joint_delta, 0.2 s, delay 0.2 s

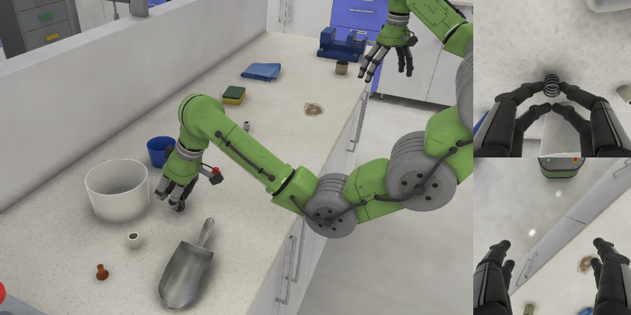R joints -9 50 39 25 117 151 36, 666 -104 174, 0 0 -100, 0 100 0, 126, tips 18 -74 147, 18 74 147, -18 74 147, -18 -74 147. L joints 47 23 11 88 135 127 44, 462 605 34, 24 25 -94, -72 69 0, 20, tips 18 17 147, 18 -19 146, -18 -8 142, -18 8 142. Torso joints 727. Camera -265 704 630, 78 -28 -56, -33 -94 1

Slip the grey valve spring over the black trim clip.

R500501499500500500501500 L501499494498511483510486t500491497i500514495m500500500r500500500
